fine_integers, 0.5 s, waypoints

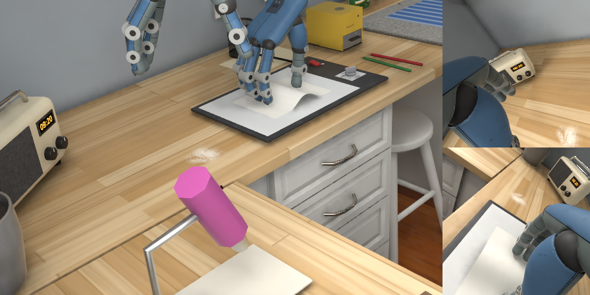R 649 -318 798, 0 0 -100, 71 71 0, 82, tips 27 23 198, 37 130 200, 7 131 199, -22 128 194. L 793 -1 1012, 0 0 -100, -100 0 0, 154, tips 27 17 196, 37 -167 198, 7 -168 200, -22 -169 194. Camera 619 1021 1368, 13 -87 -47, -99 -8 -11
64897,-31779,79768,12041,28984,-15,8155,2685,2280,19808,3704,12998,19971,715,13051,19947,-2206,12795,19386,79286,-55,101150,22192,-22210,-36,15360,2650,1735,19637,3709,-16720,19844,705,-16782,19952,-2203,-16861,19365

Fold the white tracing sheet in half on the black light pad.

64658,-32075,79558,11982,29042,-13,6334,2669,3200,19715,3702,12047,19921,719,12375,19929,-2204,12101,19388,79185,-103,101154,22199,-22215,-11,15360,2649,1732,19638,3709,-16715,19846,705,-16777,19953,-2203,-16859,19365
